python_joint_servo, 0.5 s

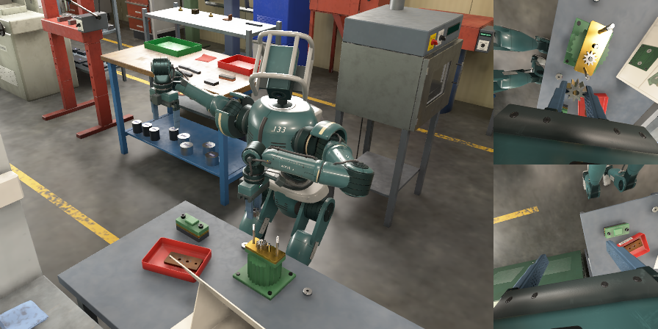R joints 149 71 -110 114 -56 115 -132, 308 -330 1165, 0 0 -100, 0 100 0, 110. L joints 106 47 -90 116 105 -96 -13, 388 168 1025, 0 0 -100, 99 12 0, 33. Torso joints 361. Base. Camera 1287 913 1867, -66 -57 -50, -65 76 0
right.servo_j([2.608, 1.240, -1.915, 1.995, -0.985, 2.012, -2.311])
right.gripper.move(0.110)
left.servo_j([1.855, 0.817, -1.576, 2.025, 1.835, -1.669, -0.228])
left.gripper.move(0.033)
torso.move(0.361)
base.move(0.000, 0.000, 0.000)

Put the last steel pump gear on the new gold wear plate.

left.servo_j([1.808, 1.025, -1.608, 1.990, 1.752, -1.675, -0.435])
left.gripper.move(0.000)
